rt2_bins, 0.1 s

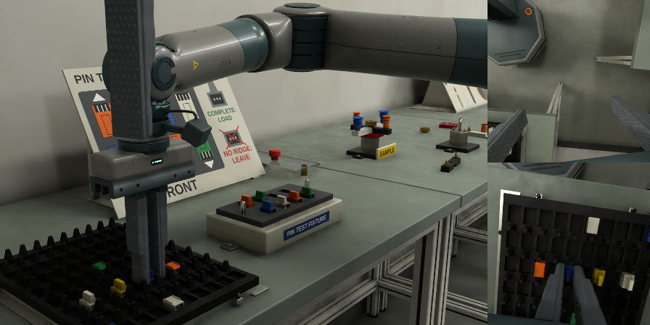R 574 91 26, 0 0 -100, 24 97 0, 14. L 368 436 285, 0 0 -100, 0 100 0, 128. Base. Camera 146 641 344, 45 -86 -24, -89 -46 0

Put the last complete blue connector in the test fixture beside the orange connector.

0 128 127 136 128 128 128 238 128 128 128 128 128 128 0 128 128 128
